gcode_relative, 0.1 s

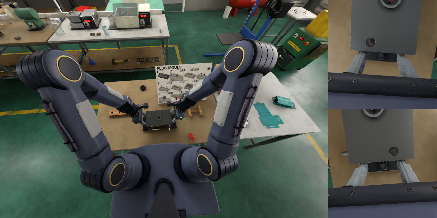R 368 -95 99, 0 34 -94, 100 1 0, 58. L 366 96 99, 0 -34 -94, -100 -1 0, 58. Base. Camera 41 -5 786, 50 -5 -87, -9 -100 0

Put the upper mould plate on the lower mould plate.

T1 G91 G1 X0.1 Y-0.8 Z-1.3 A0.0 B0.0 C0.0 S57.8
T2 G91 G1 X0.0 Y-0.8 Z-0.5 A0.0 B0.0 C0.0 S57.5
